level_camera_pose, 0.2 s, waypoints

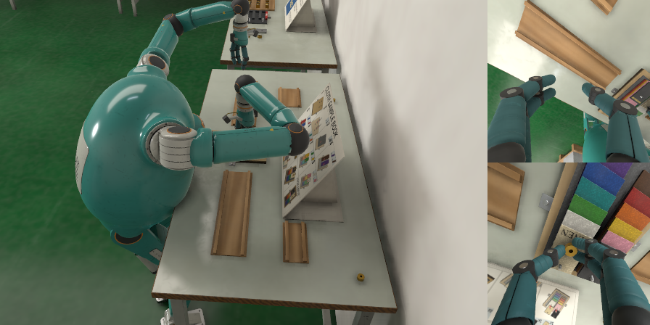R 14 902 1206, 1 100 1, -41 0 91, 9, tips 0 -13 145, 12 13 146, -12 13 146. L -8 770 1578, 0 100 0, 44 0 -90, 40, tips 0 29 145, 12 -28 146, -12 -28 146. Base. Camera 1813, 1 64 77, 100 -1 0
R504726552501600501459500591009t500500500i500500500m500500500 L498693644500600500544500410040t500500500i500500500m500500500 B500500500

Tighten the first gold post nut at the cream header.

R503726552501600500502500600000t500509496i500492497m500495498
